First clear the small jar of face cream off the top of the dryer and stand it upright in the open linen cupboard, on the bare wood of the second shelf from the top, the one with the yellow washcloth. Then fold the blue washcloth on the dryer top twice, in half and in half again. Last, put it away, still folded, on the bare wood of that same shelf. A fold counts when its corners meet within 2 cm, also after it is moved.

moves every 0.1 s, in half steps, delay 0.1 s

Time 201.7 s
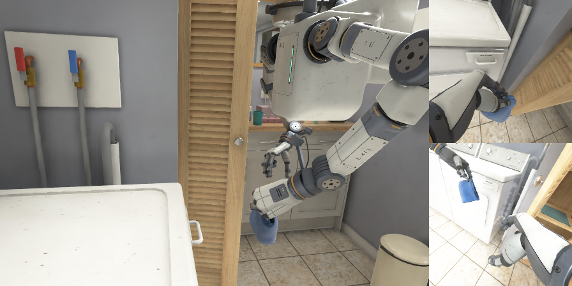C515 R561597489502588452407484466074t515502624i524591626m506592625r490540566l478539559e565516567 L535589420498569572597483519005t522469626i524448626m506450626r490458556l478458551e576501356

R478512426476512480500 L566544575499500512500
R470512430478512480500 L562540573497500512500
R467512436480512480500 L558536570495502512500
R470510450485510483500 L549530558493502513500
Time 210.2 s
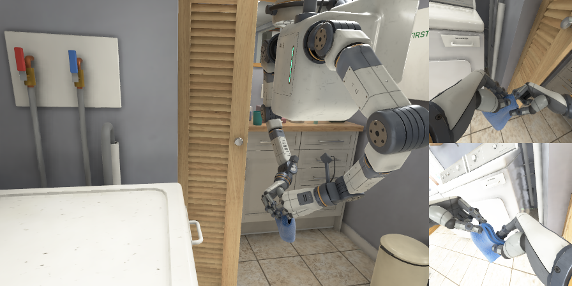C515 R555616454515553416402500482009t516528626i524551626m508552626r490540560l479540555e561542538 L556604444487571569598500519005t522468626i524447626m506450626r490458556l478459551e581523370

Rr500501497l500501498 Lt493512498i500479500m500476500r500502506l501502507
Rl500501498 Lt494516498i500478499m499479499l501502504
Rl500501498 Lt497517498i499480498m499483499
Rr499501499 Lt499508499i499492498m500493499r500500502l500500502
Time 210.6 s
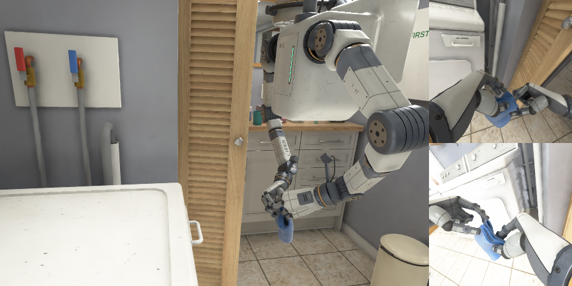C515 R555617454515553417402500482009t515528626i524550626m508552626r491541557l479541552e561542538 L556603444487571569598500519037t515479625i525428626m506428625r490460562l479461556e581523370

Rr499501499l500501499 Lt500502500i499498499m500497500r500500502
Lr500500502
Rr500501499 Lr500500502l500500502
Lt500499500r500500502
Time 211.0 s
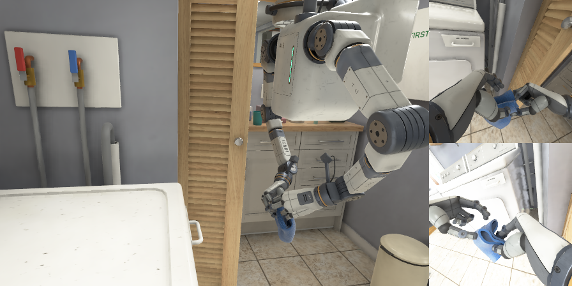C515 R555617454515553417402500482009t515528626i524550626m508552626r490542556l478542551e561542538 L556603444487571569598500519047t515484624i524423625m506423625r490460564l478461558e581523370

Lr500500502
hold
Ll501500500
hold
L500498500
L500498498
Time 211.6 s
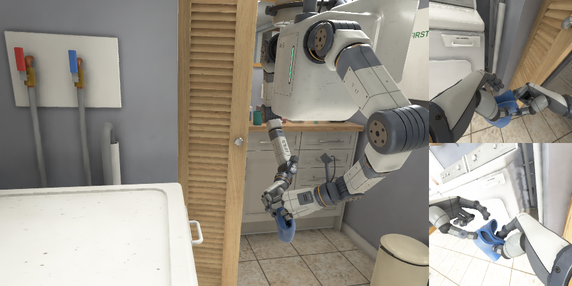C515 R555616454515553417402500482009t515528626i524550626m508552626r490543556l478542551e561542538 L556603444487571569598500519046t515483624i524423625m506423625r490460566l479461560e581523370

L501494492
R500502504502498500500 L501488488
R505504512504494500500 L502482480
R508508521508490501500 L506478469498500500500
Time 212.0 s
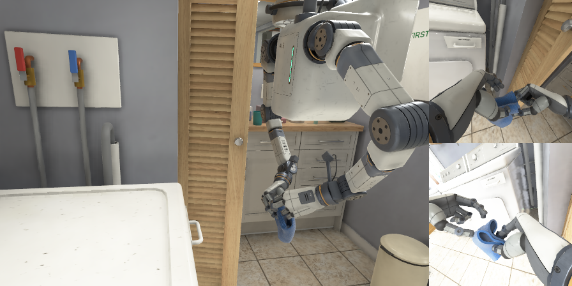C515 R555617455517554418402500480009t515528626i524550626m508552626r490543556l478542551e560541539 L556601441487571569598500519046t515483624i524423625m506423625r490460566l479461560e581520367

R513512537514486501500 L507480457496500500500
R518518549518482501500 L508484451494500498500
R521522561522478500500 L508492445492500499500
R522524568524474502500 L507500441490500499500
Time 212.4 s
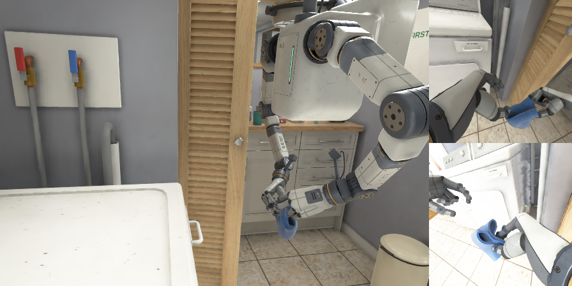C515 R559620464525563426405503470009t515527626i524550626m508552626r490543556l478542551e559539544 L558598432487574567598500519046t515483624i524423625m506423625r490460566l479461560e582514363

R520524575526474502500 L506504445490500499500
R516522573526476502500e485476535 L504506456492500499500
R513520567524480502500 L503504468494500498500
R508516555520484500500 L502502480496500498500
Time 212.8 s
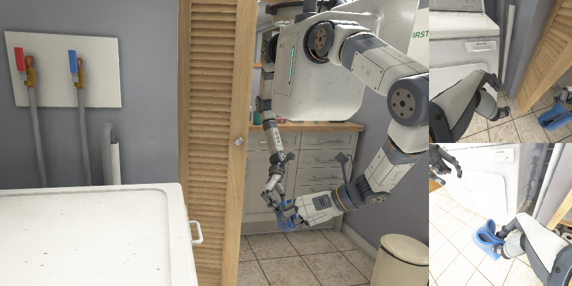C515 R563627482536577448412509453009t516527626i524549625m508551626r490543556l478542551e556533553 L559599421488578561598500519046t515483624i524423625m506423625r490460566l479461560e582507360

R507510540514488501500t501523493 L499502490
R502506526510492501500m498492496 L500502496
R503504512
R500502504
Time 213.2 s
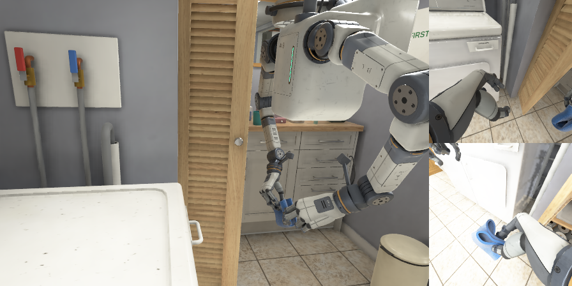C515 R564628489539581457415513448009t515526626i523549625m507551625r490543556l478542551e556531556 L559599419489579561598500519046t515483624i524423625m506423625r490460566l479461560e582507359

hold
hold
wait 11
R501500508502498500500
R500502520506494500500
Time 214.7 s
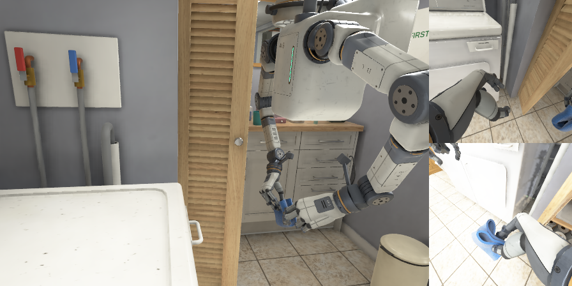C515 R564628489539581457415513448009t515526626i523549625m506551625r490543556l478542551e556531556 L559599419489579561598500519046t515483624i524423625m506423625r490460566l479461560e582507359

R497504538510490501500
R494504553514488501500
R488506571520484502500
R478508582524482504500
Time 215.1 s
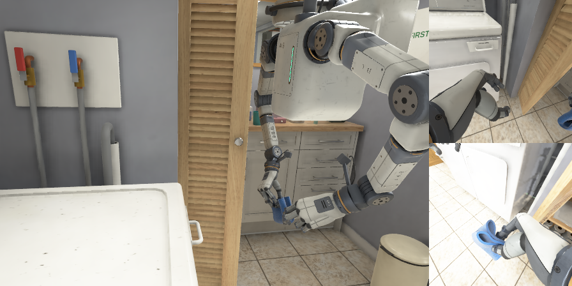C515 R564629498541585467419517443009t515526626i523549625m506551625r490543556l478542551e555526561 L559599419489579561598500519046t515483624i524423625m506423625r490460566l479461560e582507359

R467506587525484506500
R454504582523486510500
R438500573521488514500e496474520
R427498562517492517500
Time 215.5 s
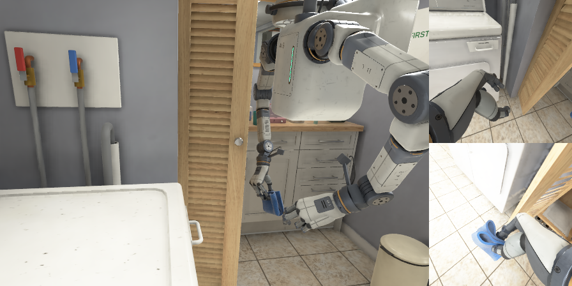C515 R555631517538592488425523438009t515526626i523548625m506551625r490543556l478542551e554520566 L559599419489579561598500519046t515483624i524423625m506423625r490460566l479461560e582507359

R416494551514498519500
R413490541512500519500
R406486532510502521500
R404482524506504522500
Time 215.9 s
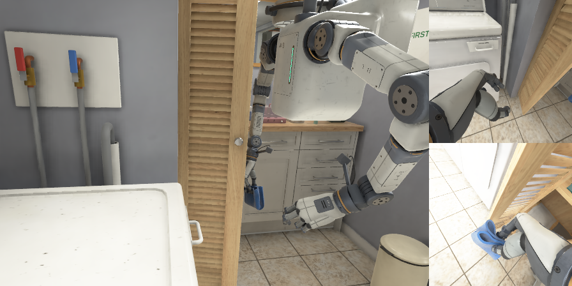C515 R538629527527596497423519439009t515526626i523548625m506551625r490543556l478542551e554517568 L559599419489579561598500519046t515483624i524423625m506423625r490460566l479461560e582507359

R405476518504506522500e510498501
R401470514502508524500e526504496
R407464512500510524500e535510491
R407458512500510522500e527510490
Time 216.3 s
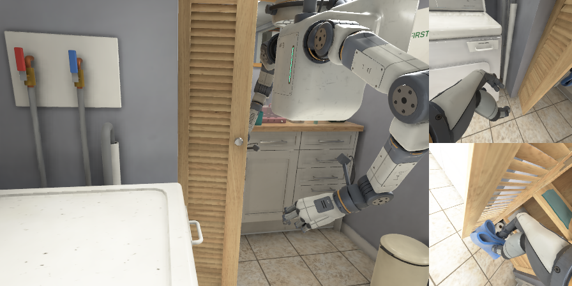C515 R517624531510599499418508443009t515526626i523549625m506551625r490543556l478542551e557517568 L559599419489579561598500519046t515483624i524423625m506423625r490460566l479461560e582507360

R409452511500510522500e519508490
R410446509498510522500e513506493
R418442509496510520500
R422434508496512520500
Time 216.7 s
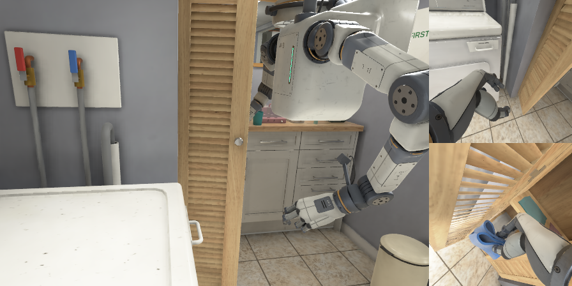C515 R496613534494600498414494449009t515527626i523549625m506551626r490543556l478542551e562518566 L559599419489579561598500519046t515483624i524423625m506423625r490460566l479461560e582507360

R429428510495512518500
R437422513495514516500
R447416518497514514500
R456410522497516512500
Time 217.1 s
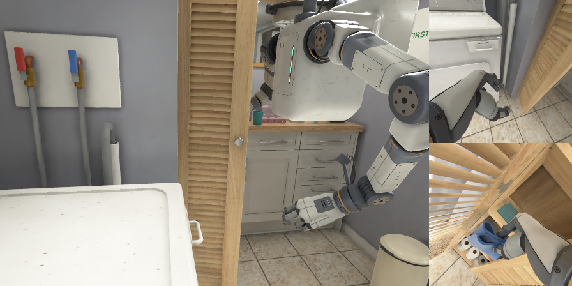C515 R481597536480598496412480457009t514527626i523549625m506552626r490543556l478542551e566519565 L559599419489579561598500519046t515483624i524423625m506423625r490460566l479461560e582507360

R464408527497518510500
R470406530497518510500
R476404532497516510500
R478404532497516508500e516498495
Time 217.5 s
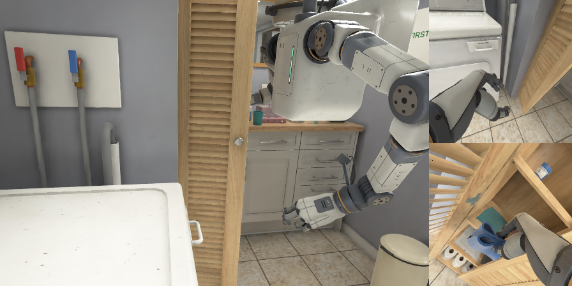C515 R472574542470595496409470470009t514527626i523549625m506552626r490543556l478542551e573519563 L559599419489579561598500519046t515483624i524423625m506423625r490460566l479461560e582507360

R478404532497516510500
R476402530495514514500
R476404524495512516500
R474400520495510518500
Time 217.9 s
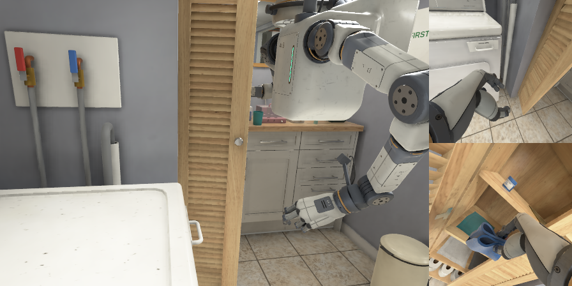C515 R468555548463593497409463480008t513527625i523549625m507553626r490543556l478542551e574518562 L559599419489579561598500519046t515483624i524423625m506423625r490460566l479461560e582507360

R475402518495508518500m499490495
R477400516496506520500
R479400512496504522500
R479398510494504525500
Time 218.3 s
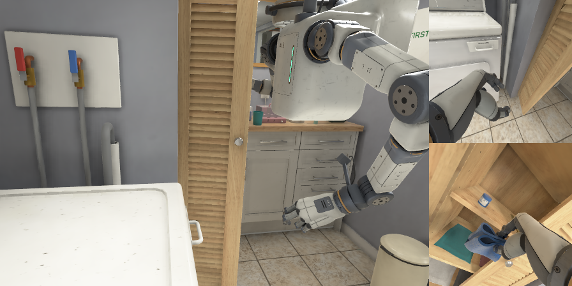C515 R462530552448586496415448488008t513528625i524549625m507553627r490543556l478542551e572518564 L559599419489579561598500519046t515483624i524423625m506423625r490460566l479461560e582507360

R483402507494502525500
R484406505496502524500
R488420505496502520500
R490436505497500516500
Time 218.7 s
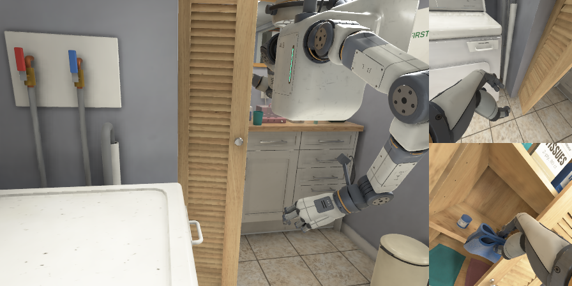C515 R458509554434575494425434492008t513528625i524550626m507553627r490543556l478542551e568518565 L559599419489579561598500519046t515483624i524423625m506423625r490460566l479461560e582507360

R492458503499500512500
R494472502499500508500
R498486500
hold
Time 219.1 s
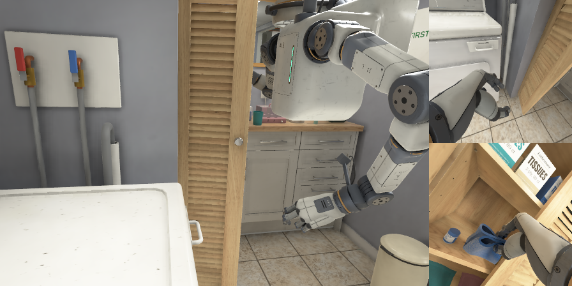C515 R456500554429570493430429493008t513528625i524550626m507553627r490543556l478542551e566517566 L559599419489579561598500519046t515483624i524423625m506423625r490460566l479461560e582507360

hold
hold
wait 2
R492500499500502502500
R482500495498502506500
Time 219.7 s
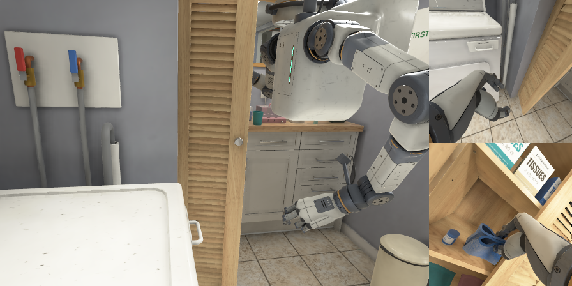C515 R456500554429570493431428493008t513528625i524550626m507554627r490543556l478542551e566517566 L559599419489579561598500519046t515483624i524423625m506423625r490460566l479461560e582507360

R467502493499504508500
R453502490501506510500
R436500483499508514500
R424500480499508518500
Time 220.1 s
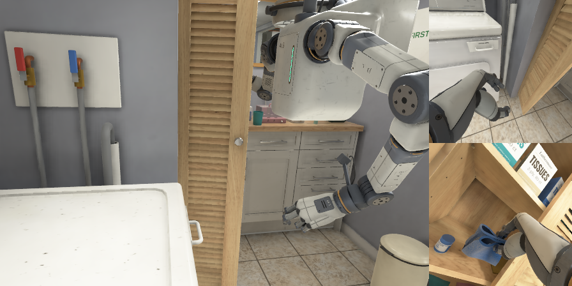C515 R448500552424565495435424496008t513529625i524550626m507554627r490543556l478542551e560519566 L559599419488579561598500519046t515483624i524423625m506423625r490460566l479461560e582507360

R416502481500508520500
R413504485500508520500
R413504491499508518500
R413506497499506516500
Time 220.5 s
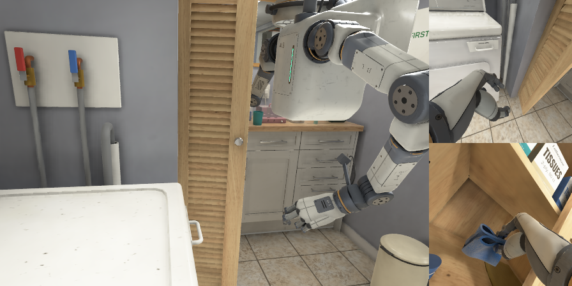C515 R429500549416554500446416500008t513529625i524550626m507554628r490543556l478542551e543527560 L559599419489579561598500519046t515483624i524423625m506423625r490460566l479461560e582507360

R414510503501504514500
R416516509501504514500
R425522512501502514500
R433526511501502512500
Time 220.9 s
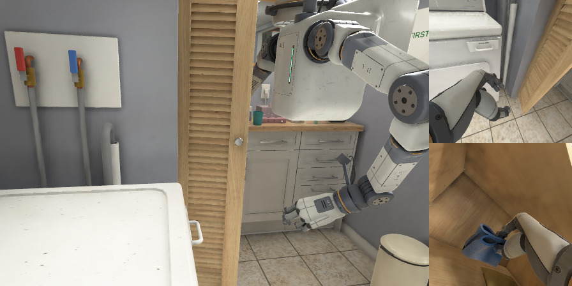C515 R410502550411545503455411501008t513529625i524550626m507554628r490543556l478542551e528528552 L559599419489579561598500519046t515483624i524423625m506423625r490460566l479461560e582507360

R451532512501502510500
R469540511
R487542507498500504500
R500542506
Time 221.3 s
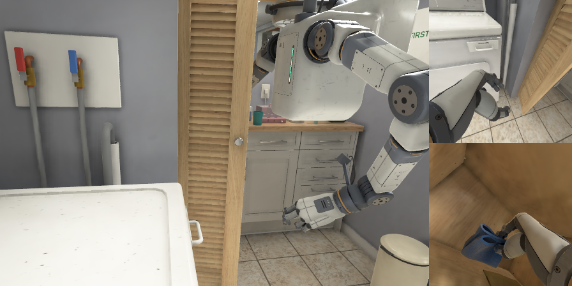C515 R401509553408540504460408501008t513529625i524551626m507555628r490543556l478542551e520526549 L559599419489579561598500519046t515483624i524423625m506423625r490460566l479461560e582507360

R514542503
R522538500
R528534498
R530532498
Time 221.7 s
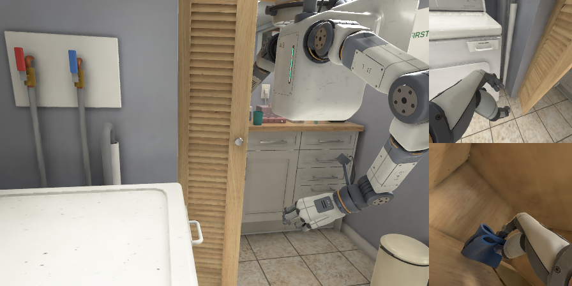C515 R405518553408539504461408502008t513529625i524551626m507555628r490543556l478542551e525530548 L559599419489579561598500519046t515483624i524423625m506423625r490460566l479461560e582507360

R528530500
R528528500
R530526498
R530522498
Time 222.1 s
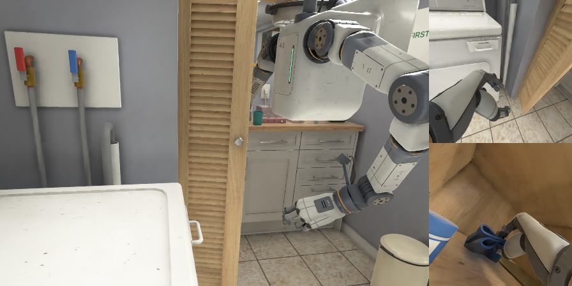C515 R411525553408539504461408502008t513529625i524551626m507555628r490543556l478542551e531534547 L559599419489579561598500519046t515483624i524423625m506423625r490460566l479461560e582507360

R528520498
R528520500
R528516500
R528514498
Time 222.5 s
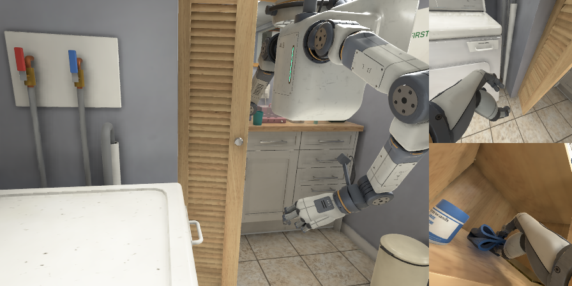C515 R416528553408539504461408502008t513529625i524551626m507555628r490543556l478542551e536535547 L559599419489579561598500519046t515483624i524423625m506423625r490460566l479461560e582507360

R526510498
R524508500
R520506500
R516504499
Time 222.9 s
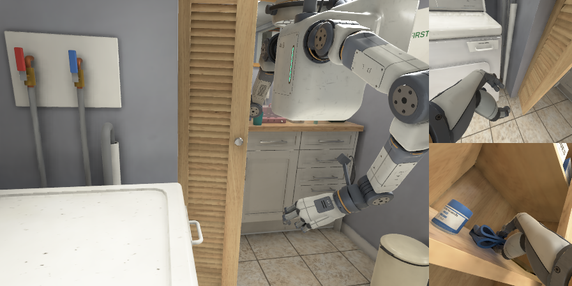C515 R422531552408539504461408502008t513529625i524551626m507555628r490543556l478542551e542537546 L559599419489579561598500519046t515483624i524423625m506423625r490460566l479461560e582507360

R512504499
R508504499
hold
R500500500
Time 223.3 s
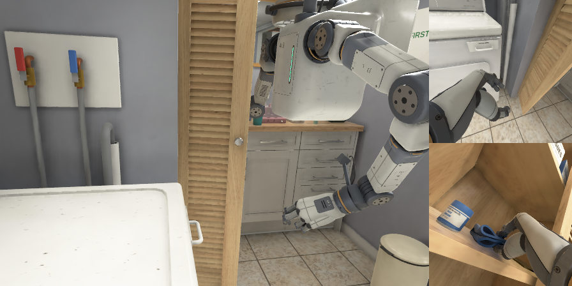C515 R424531552408539504461408502008t513529625i524551626m507554628r490543556l478542551e545537546 L559599419489579561598500519046t515483624i524423625m506423625r490460566l479461560e582507360

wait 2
Rt504518496i498492497m499491495r500500501
Rt503507498i501506501m499502497r500500503l500499501
Rt502495499i501517501m499515498r500498508l501498504
Rt502491499i500517499m499518498r500499506l501498505
Rt502489499i499520497m499517498l500499504
Rt501491500i499513498m500508499r500500502
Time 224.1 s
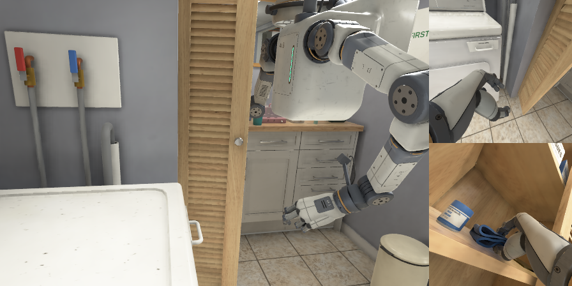C515 R424531552408539504461408502022t514527624i525562627m506566626r490541562l479540555e545537546 L559599419489579561598500519046t515483624i524423625m506423625r490460566l479461560e582507360

Rt501492501i499506500m500502500r500500502l500500502
Rt501492501
Rt501491501r500500502
Rt501491501m500499500r500499501l500500501
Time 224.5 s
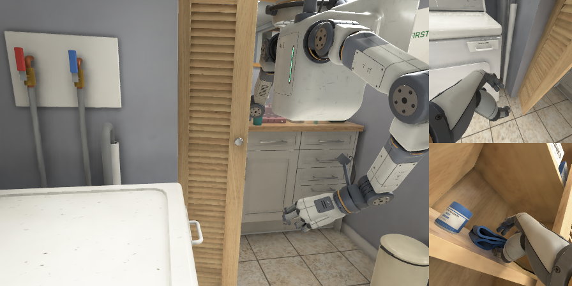C515 R424530552408538504462408502035t515523624i523574625m506574625r490541565l478540558e545537546 L559599419489579561598500519046t515483624i524423625m506423625r490460566l479461560e582507360

Rt501490501r500499501l500500501
R502508500
R502508500t501490500
R500508500l501499501
R500506500
hold
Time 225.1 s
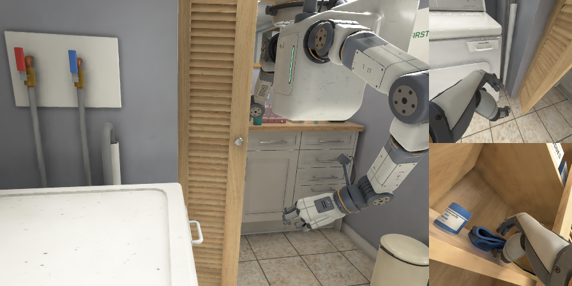C515 R424530552408538504462408502038t515521624i523573625m506573625r490540566l479539559e544537547 L559599419488579561598500519046t515483624i524423625m506423625r490460566l479461560e582507360

hold
R502508500t500492501
R504506500
R508506499
R514506499
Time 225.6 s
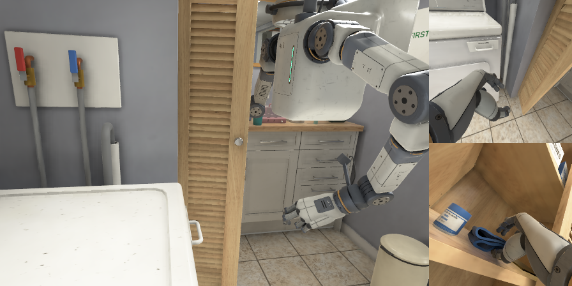C515 R425529552408539504462408502039t515519624i523573625m506573625r490540566l479539559e545537547 L559599419489579561598500519046t515483624i524423625m506423625r490460566l479461560e582507360

R520506500
R528506500t500494500
R532506499t499494500
R534506499
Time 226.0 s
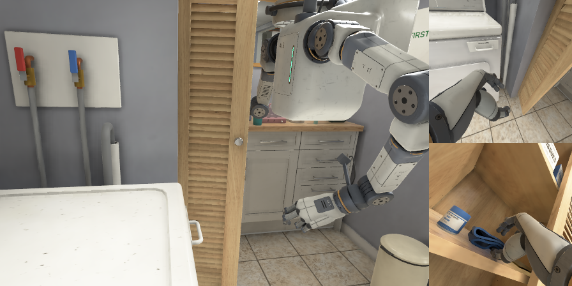C515 R429529552408538504462408502040t516519625i523573625m506573625r490540566l479539559e549538547 L559599419489579561598500519046t515483624i524423625m506423625r490460566l479461560e582507360

R536504497t499495500
R534496497500500496500
R530484498499500492500
R524470500499500488500t499498501
